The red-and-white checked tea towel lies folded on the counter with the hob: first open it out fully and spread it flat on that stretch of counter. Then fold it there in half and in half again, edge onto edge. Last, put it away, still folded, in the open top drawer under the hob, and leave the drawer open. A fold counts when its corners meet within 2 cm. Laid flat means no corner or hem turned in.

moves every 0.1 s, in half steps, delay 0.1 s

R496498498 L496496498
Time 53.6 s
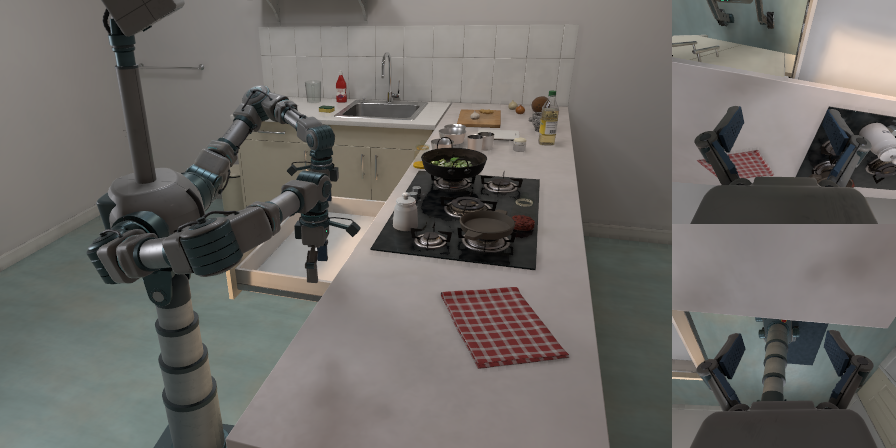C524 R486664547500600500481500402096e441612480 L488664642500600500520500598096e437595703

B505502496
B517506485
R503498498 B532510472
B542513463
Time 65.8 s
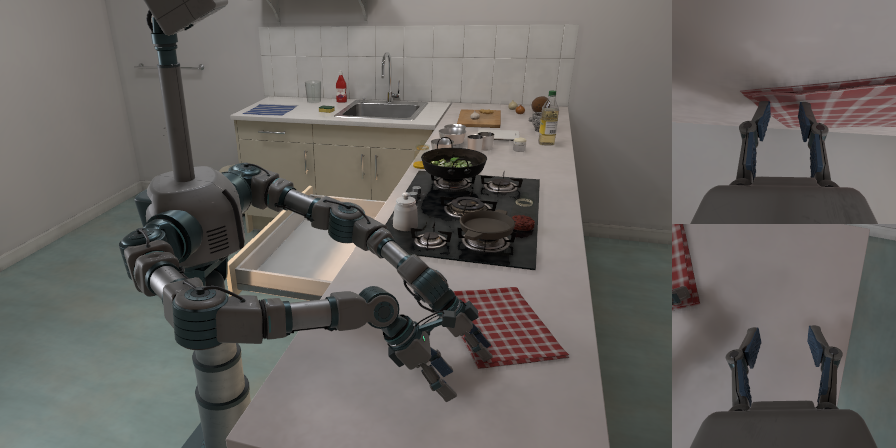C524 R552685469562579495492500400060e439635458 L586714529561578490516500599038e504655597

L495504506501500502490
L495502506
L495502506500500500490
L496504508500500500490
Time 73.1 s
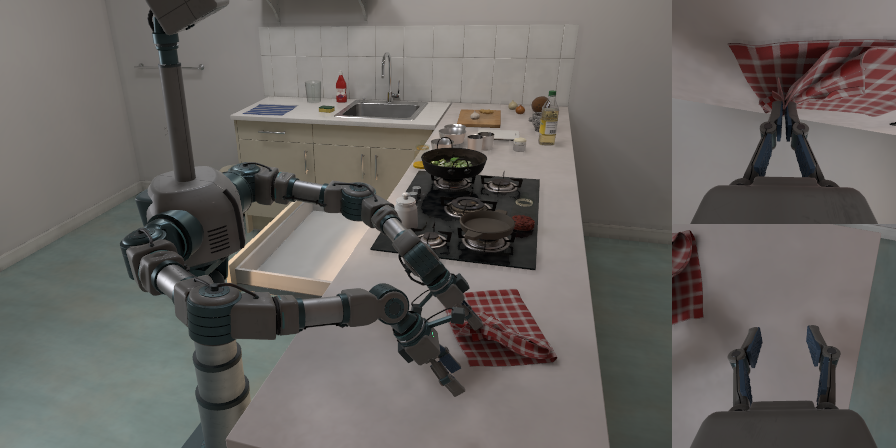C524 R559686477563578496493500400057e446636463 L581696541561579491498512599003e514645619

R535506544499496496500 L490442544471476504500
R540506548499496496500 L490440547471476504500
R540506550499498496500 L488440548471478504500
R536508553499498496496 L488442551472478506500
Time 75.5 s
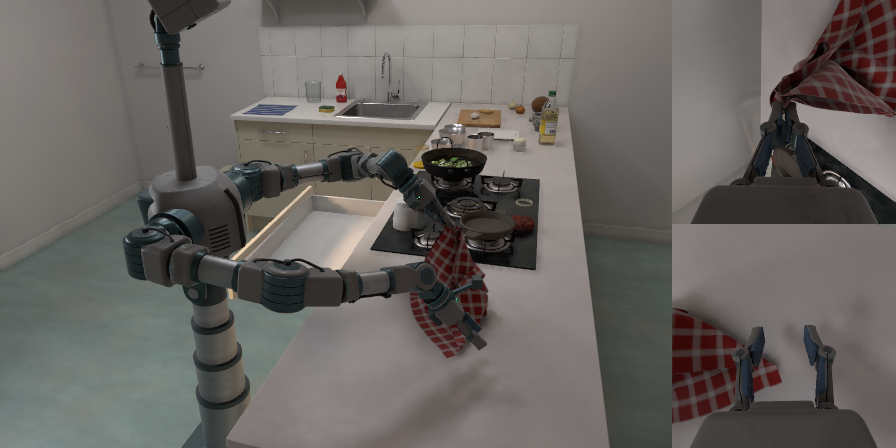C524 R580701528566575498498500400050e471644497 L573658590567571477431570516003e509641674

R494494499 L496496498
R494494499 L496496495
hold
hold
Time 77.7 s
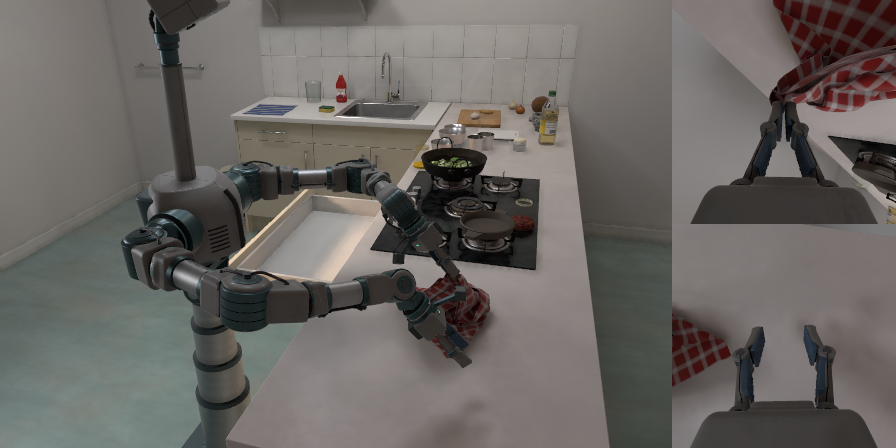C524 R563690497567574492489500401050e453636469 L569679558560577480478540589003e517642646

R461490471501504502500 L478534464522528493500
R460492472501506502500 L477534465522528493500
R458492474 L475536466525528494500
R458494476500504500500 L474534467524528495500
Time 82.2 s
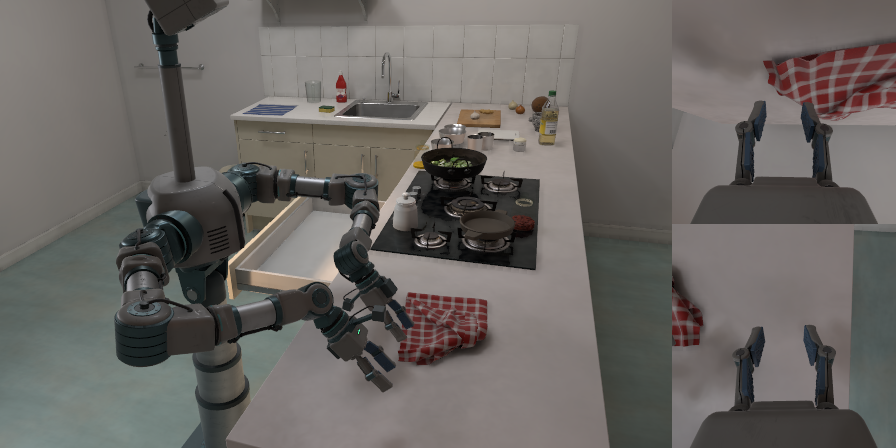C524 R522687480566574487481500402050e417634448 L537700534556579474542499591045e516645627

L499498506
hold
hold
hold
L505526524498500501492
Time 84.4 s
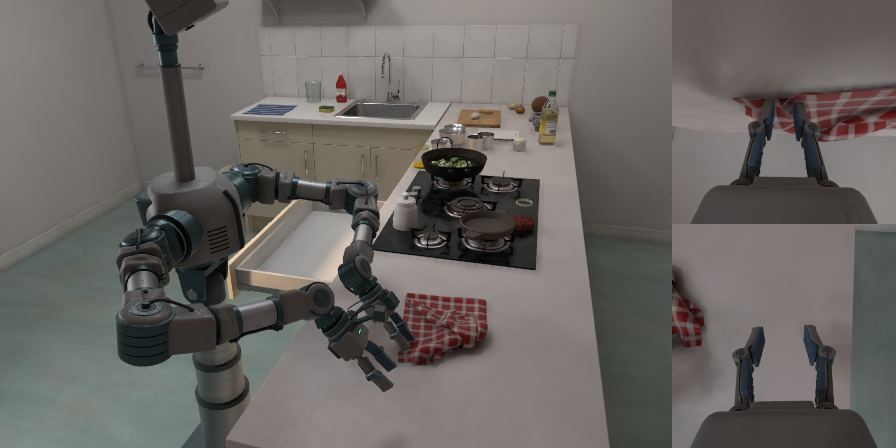C524 R523688480566574487481500402050e418634448 L540714541556578474542500591017e516652633

L498500504501500502492
L498498501500500500495
hold
L498498501
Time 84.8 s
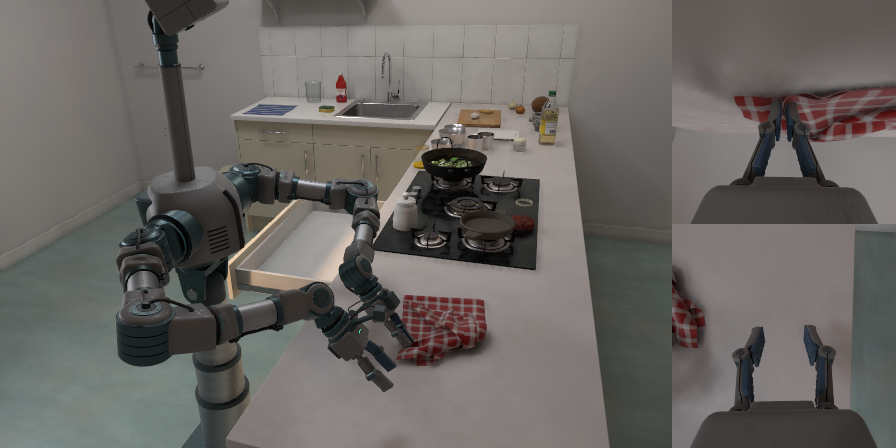C524 R523688480566574487481500402050e418634448 L540714541556579474542500591003e516652633

hold
hold
L495486504
L489474505
L482470509500504500500
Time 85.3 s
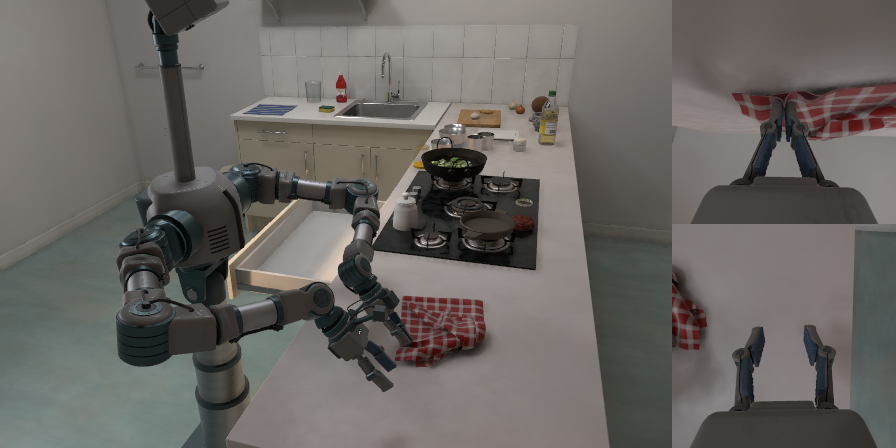C524 R523688480566574487481500402050e418634448 L539712541556579474542500591003e516651634

L474474509500508500500
L472480509500512500500
L472484509500512500500
L482490506500508500500
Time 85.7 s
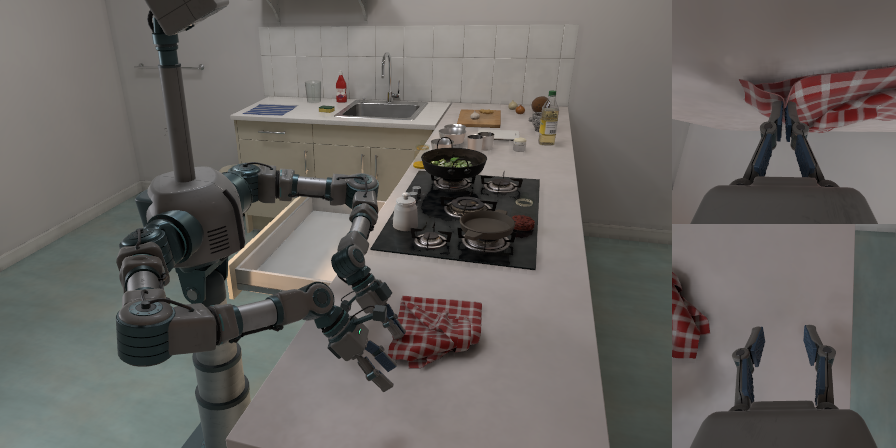C524 R523688480566574487481500402050e418634448 L533708543554579470550500587003e516648637

hold
hold
hold
hold
L507498520500498500500
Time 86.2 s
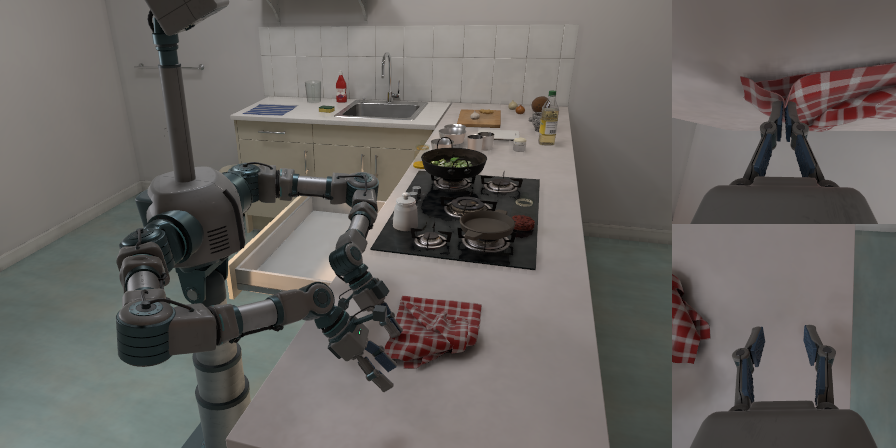C524 R523688480566574487481500402050e418634448 L533708543553579469550500586003e516648637

L514500537500496500500
L519504543498496501500
L518506541498496501500
L518510539500496500500
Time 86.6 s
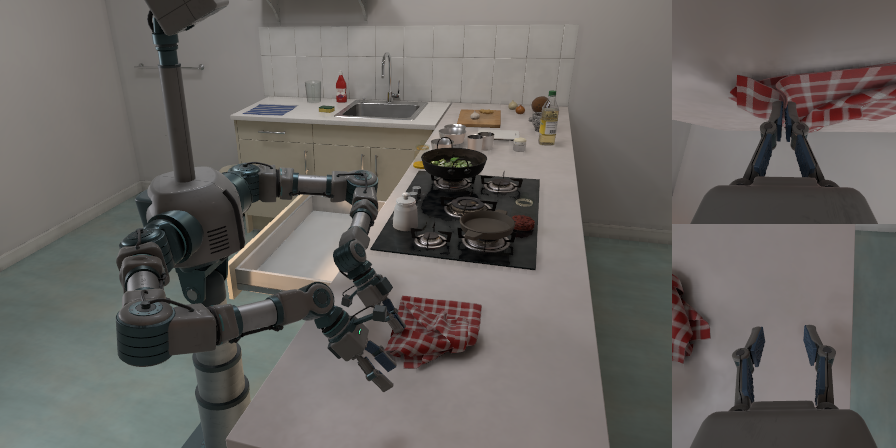C524 R523688480566574487481500402050e418634448 L537709552554579471547500588003e516648645

L515512534
L513514531
L511512529500500500527
L506506518
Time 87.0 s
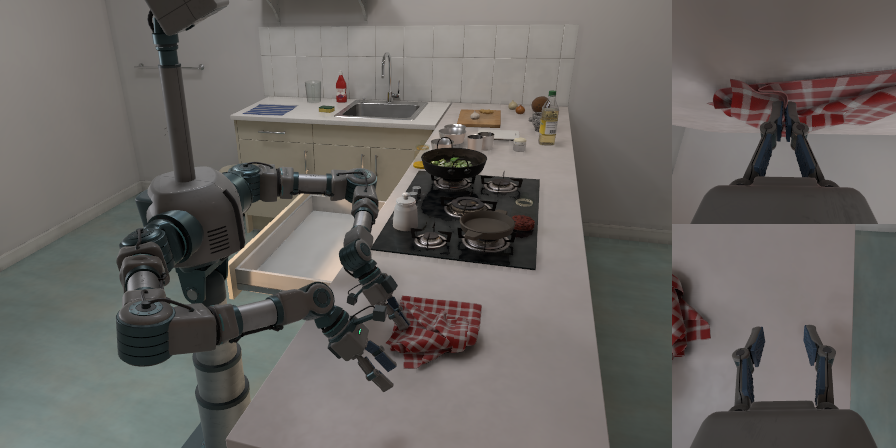C524 R523688480566574487481500402050e417634448 L540712557554579471547500588003e516650651

hold
L498496501
L498494501
hold
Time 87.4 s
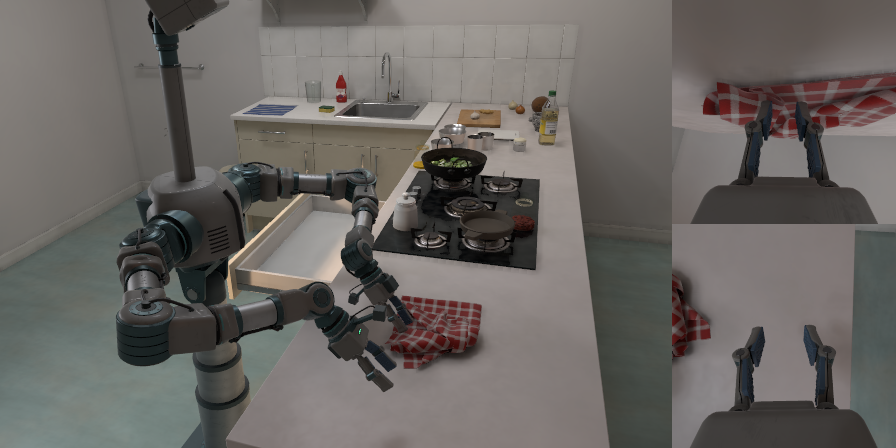C524 R523688480566574487481500402050e417634448 L540712558554579471547500588030e515650651

L498490501499500498505
L495470496
L491448487500500500508
L485444473
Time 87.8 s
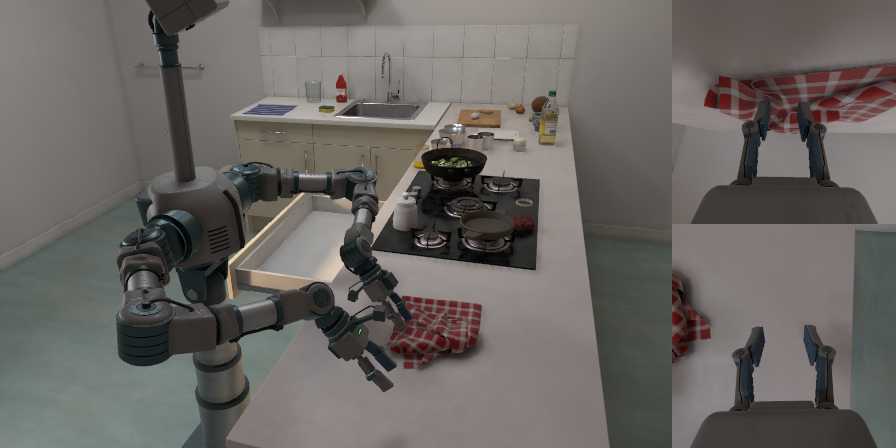C524 R523688480566574487481500402050e417634448 L539707556554579471547500588040e516647650

L484454465
L489472475
L495488494
hold
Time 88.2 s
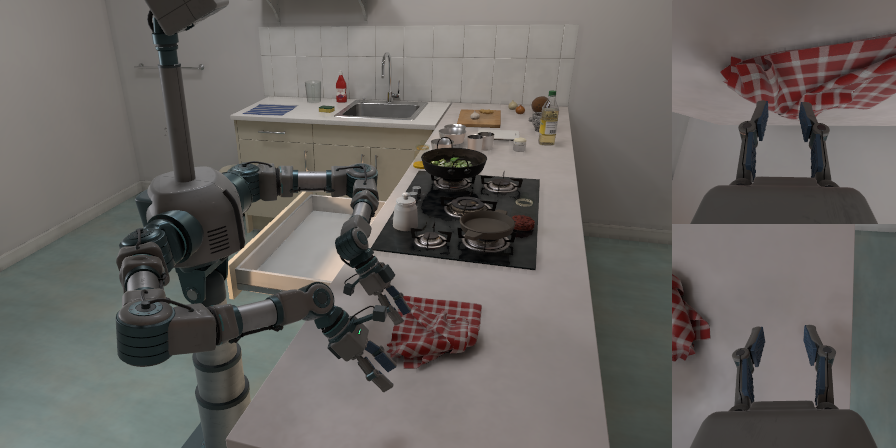C524 R523688479566574487481500402050e417634448 L537700551554579471547500588040e517644645

hold
hold
hold
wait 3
L488510474500504500495
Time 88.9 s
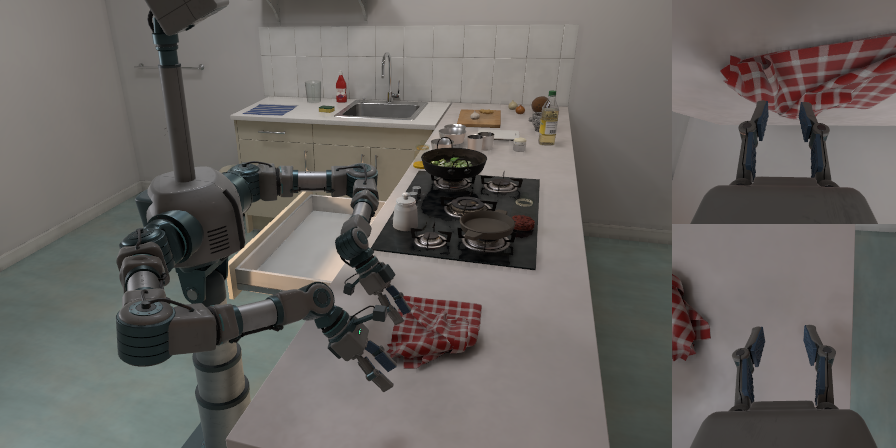C524 R523688480566574487481500402050e417634448 L537701551554579471547500588040e517644645

L478524449500508500490
L475530442500510500500
L478530449500508500500
L485528466
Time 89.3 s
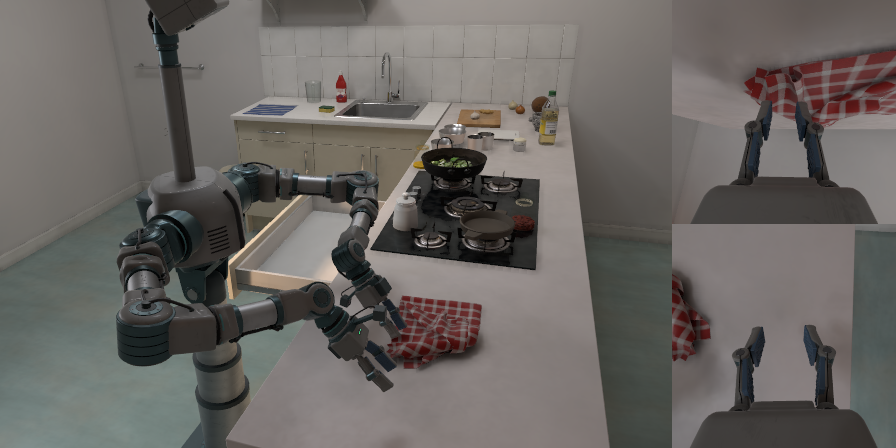C524 R523688480566574487481500402050e417634448 L533707539552579468552500585030e516648635

L491526484499502498500
L495524496
L497524502
L498514504
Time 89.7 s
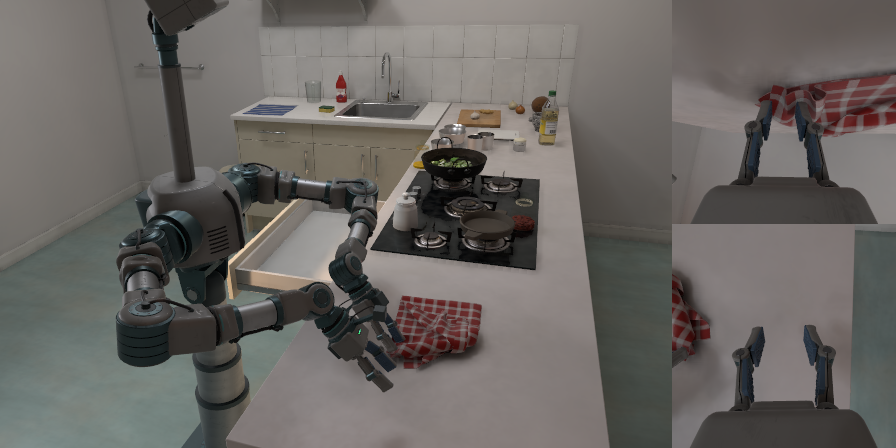C524 R523688480566574487481500402050e418634448 L532714537552579468553500585030e516652632

hold
hold
L500498503500500500490
L500498503
hold
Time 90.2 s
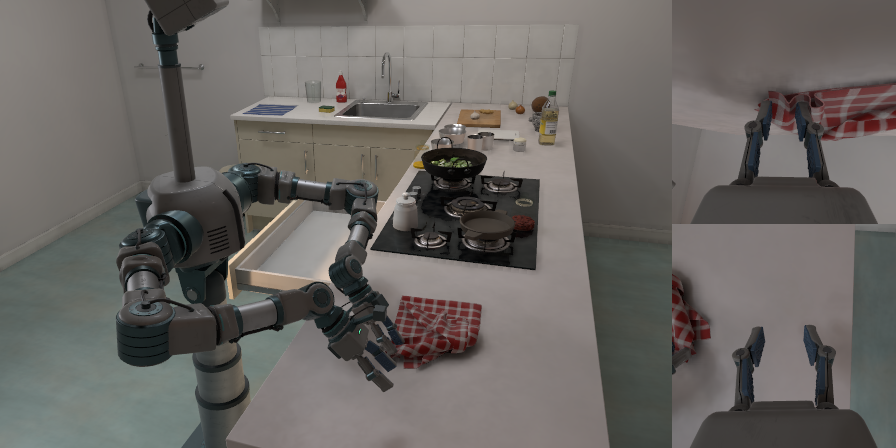C524 R523688480566574487481500402050e418634448 L532714537552579468553500585023e516652632

hold
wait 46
L497496502500500500490
hold
hold
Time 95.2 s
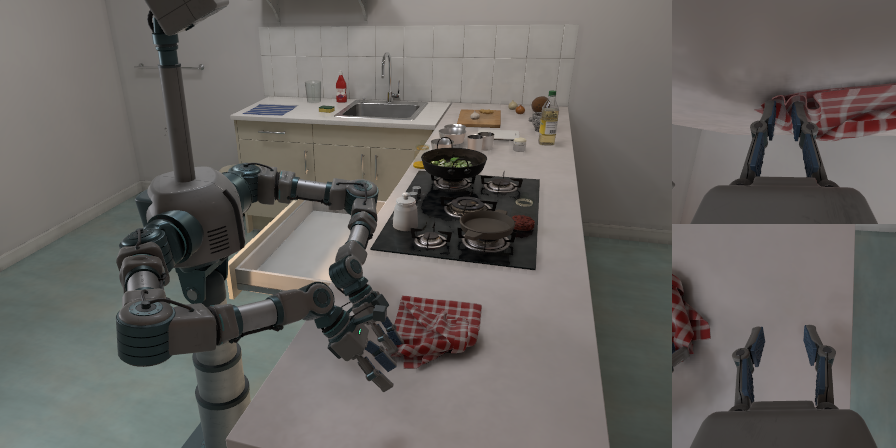C524 R523688480566574487481500402050e418634448 L532714537552579468553499585013e516652632

hold
L500498503
hold
hold
hold
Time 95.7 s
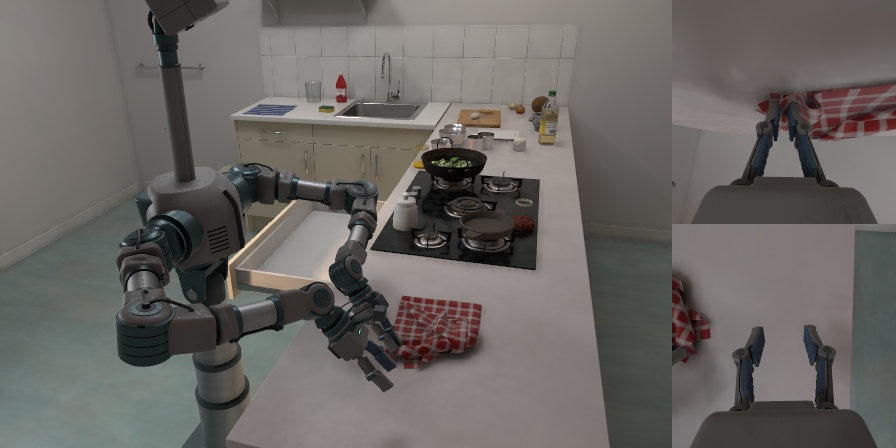C524 R523688480566574487481500402050e418634448 L532714537552579468553499585010e516652632

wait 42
L500496503498500501495
L500496503498500501495
hold
hold
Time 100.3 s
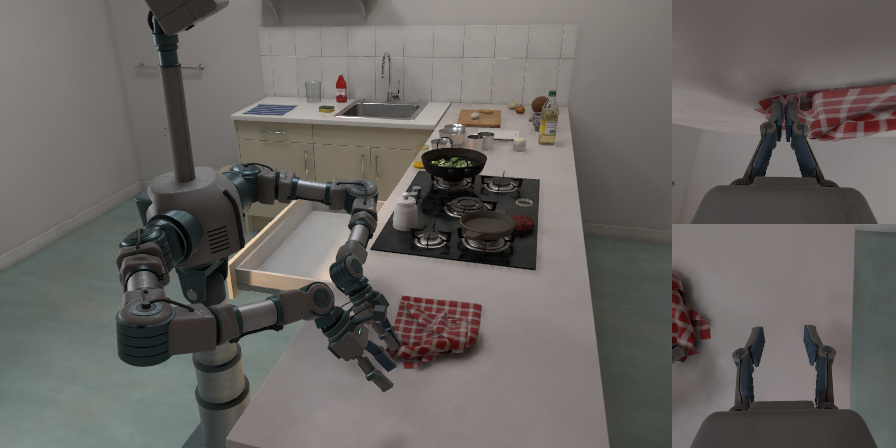C524 R523688480566574487481500402050e418634448 L532714537552579467553500585003e516652632

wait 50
L502474513500496500500
L508450524500490500500
L511440529500488500500
L510446527500490500500
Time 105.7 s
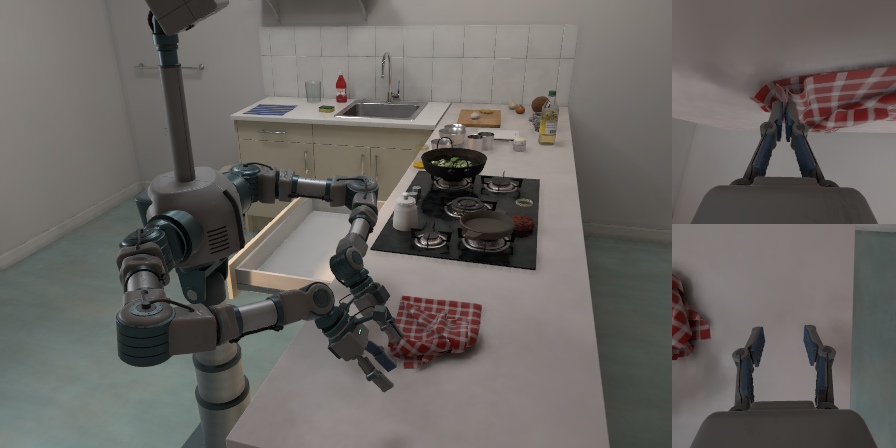C524 R523688480566574487481500402050e418634448 L534704541554579471547500588003e516648635

L506466518500494500500
hold
hold
hold
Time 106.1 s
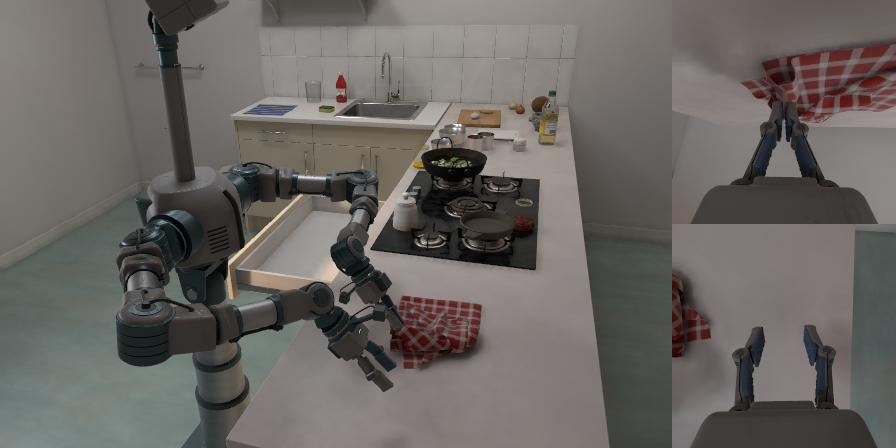C524 R523688480566574487481500402050e418634448 L534702543554579472546500589003e517645636

L510470527496484501500
L521444552490470503500
R498494504 L525434561487466502500
L523440558487466502500
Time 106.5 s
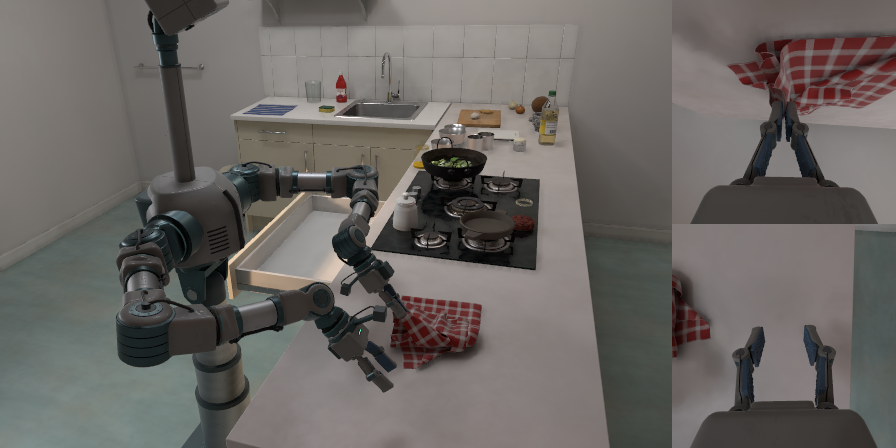C524 R523688480566574487481500402050e418634448 L539691552558578477527508596003e517642643

L514462537493478500500
hold
L500496503
L498496501500500500500
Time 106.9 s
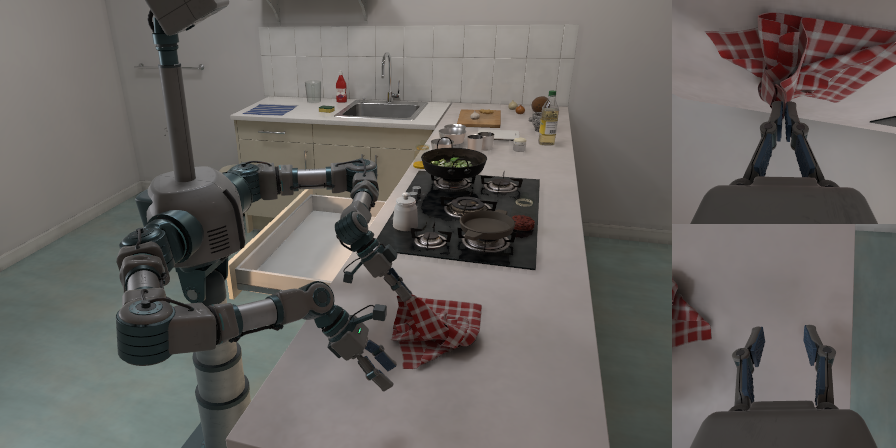C524 R523688480566574487481500402050e417634448 L540689555560578480521509597003e517640646

hold
hold
R499502518500496500497e510496503 L486522478504514499500
R498506534500492500495e518496507 L473544453510528497500
R500510540500492500500 L471552444512534496500
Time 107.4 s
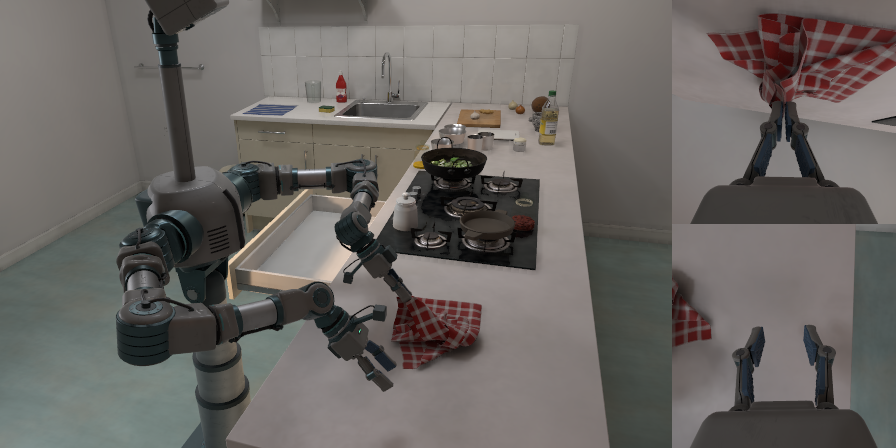C524 R523688483566574489483500401045e419634448 L538693550558578477531506595003e517642642

R498510541500492500497 L475550446512534496500
R498510548500488500500 L486542451507532500500
R497514557500484500500 L495538456504530502500
R499516563500484500500 L511530467501530502500
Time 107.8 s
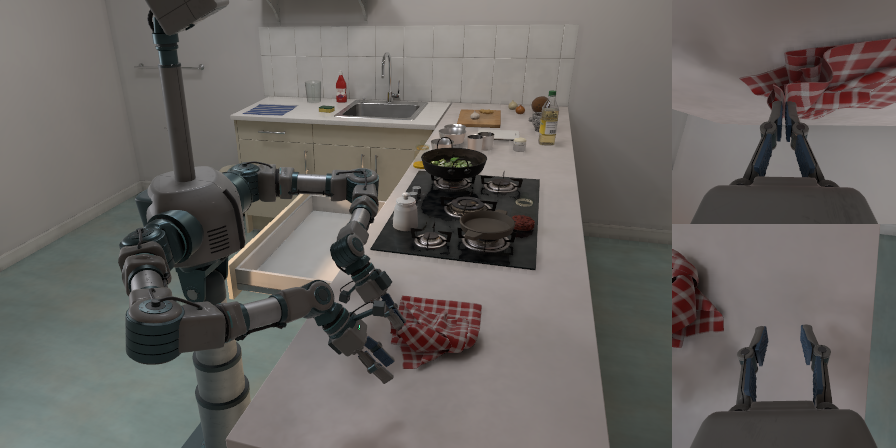C524 R523691491566575494490500400042e422635449 L535703540553579470550500587003e516646634

R503514565500486500500 L525520477498528501500
R506514562500488500500 L535512487500530503500
R509514560500488500497 L541506492501536502500
R511514562500490500500 L548502497500538500500
